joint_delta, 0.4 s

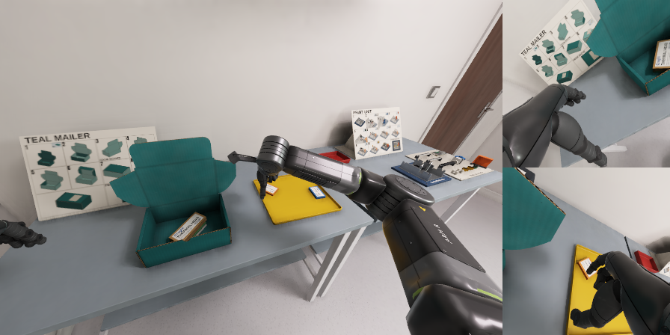R joints 85 47 -70 107 51 -96 75, 539 -237 118, 0 0 -100, 92 -40 0, 46, tips 15 5 123, 15 89 123, 6 44 74, -10 40 66, -21 39 60. L joints 56 60 -15 132 69 -110 47, 388 295 195, 0 0 -100, -100 0 0, 96, tips 15 12 123, 21 -106 124, 4 -106 125, -13 -107 122, -28 -104 102. Torso joints 256. Base. Head -20 29. Camera 115 -31 506, 79 -30 -54, -34 -94 2

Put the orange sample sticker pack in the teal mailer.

R506419470226431511560501t500500500m500500500r500500499l500500500 L504500500500502498500500 T499 B500500500
